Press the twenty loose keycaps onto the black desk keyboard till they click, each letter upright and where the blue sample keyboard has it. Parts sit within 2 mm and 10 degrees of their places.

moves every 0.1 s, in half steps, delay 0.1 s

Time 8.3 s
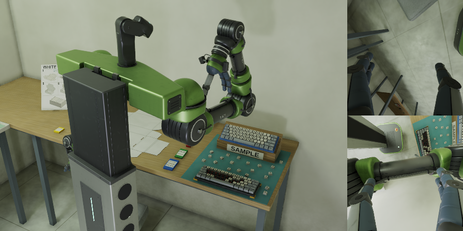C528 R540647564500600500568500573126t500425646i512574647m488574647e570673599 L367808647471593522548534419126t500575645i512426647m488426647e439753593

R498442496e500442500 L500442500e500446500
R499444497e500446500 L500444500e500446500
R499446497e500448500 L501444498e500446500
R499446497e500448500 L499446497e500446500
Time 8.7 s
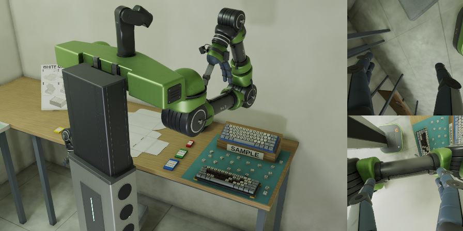C528 R540638564500600500568500573126t500425646i512574647m488574647e570663599 L367798647471593522548534419126t500575645i512426647m488426647e439745593

R499448497e500450500 L499448497e500446500
R499444497e500446500 L499446497e500446500
R499446497e500446500 L498446499e500446500
R499444497e500446500 L498446499e500446500
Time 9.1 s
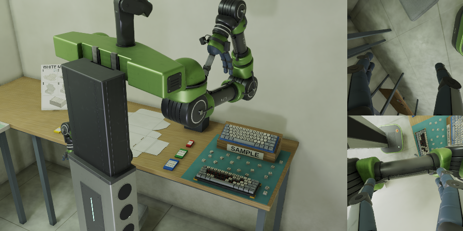C528 R540629564500600500568500573126t500425646i512574647m488574647e570655599 L367790647471593522548534419126t500575645i512426647m488426647e439736593

R498446496e500448500 L498446499e500446500
R498448496e500448500 L499446497e500446500
R498448496e500450500 L499446497e500446500
R498444499e500446500 L501444498e500446500
